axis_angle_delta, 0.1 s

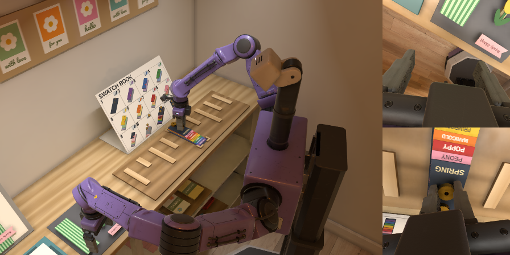R 489 -337 54, 0 0 -100, 0 100 0, 24. L 544 340 123, 0 0 -100, 0 -100 0, 94. Camera 69 904 1150, 22 -73 -65, -96 -28 0

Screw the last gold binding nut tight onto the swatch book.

right position: 0.0 0.0 -0.4; gripper: 0.0
left position: 0.0 0.0 0.0
